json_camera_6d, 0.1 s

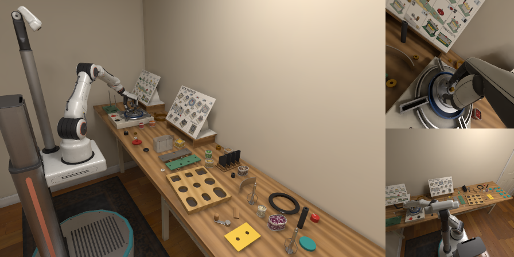R -536 -161 1880, -5 91 41, 82 -20 53, 14, tips 21 42 177, 21 93 179, 9 62 106, -14 57 94, -30 56 85. Base. Camera 748, 5 -91 -41
{"arm": {"position": [-0.536, -0.161, 1.880], "rotation": [-0.564, -0.366, 0.740, 0.824, -0.197, 0.531], "gripper": 0.014, "thumb": [0.021, 0.042, 0.177], "index": [0.021, 0.093, 0.179], "middle": [0.009, 0.062, 0.106], "ring": [-0.014, 0.057, 0.094], "little": [-0.030, 0.056, 0.085]}, "base": [0.000, 0.000, 0.000]}

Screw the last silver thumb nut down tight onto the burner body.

{"arm": {"position": [-0.527, -0.161, 1.882], "rotation": [-0.563, -0.363, 0.743, 0.825, -0.194, 0.531], "gripper": 0.010, "thumb": [0.021, 0.042, 0.177], "index": [0.022, 0.085, 0.177], "middle": [0.009, 0.062, 0.106], "ring": [-0.015, 0.057, 0.094], "little": [-0.030, 0.055, 0.085]}, "base": [0.000, 0.000, 0.000]}
